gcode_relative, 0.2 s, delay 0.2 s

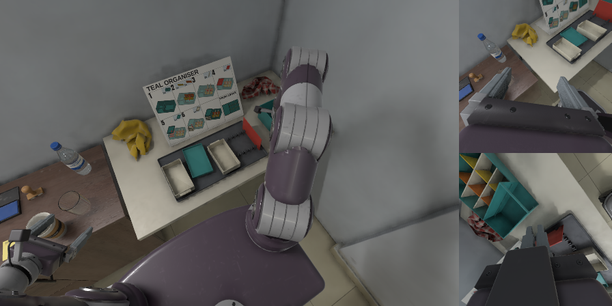R 420 -512 148, 25 -23 -94, -77 54 -34, 10. L 335 272 304, 66 -42 -63, -69 -67 -27, 94. Base. Head -30 59. Camera 0 -34 920, 44 -26 -86, -50 -87 0

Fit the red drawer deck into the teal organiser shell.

T1 G91 G1 X-2.9 Y5.0 Z-1.0 A-2.4 B1.9 C7.2 S9.9
